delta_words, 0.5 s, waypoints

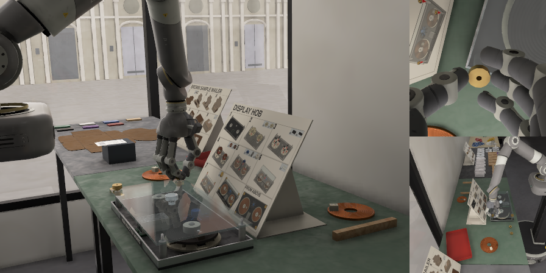R -87 355 1325, 0 100 0, -79 0 -62, 26, tips 0 -23 176, 30 11 175, 0 26 179, -30 11 175. Base. Camera 1292, -1 19 98, 100 4 0

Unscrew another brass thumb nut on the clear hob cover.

R left 1 near 1 cw 33 open 8t500494499i500514503m500501499r500514503 B500500500
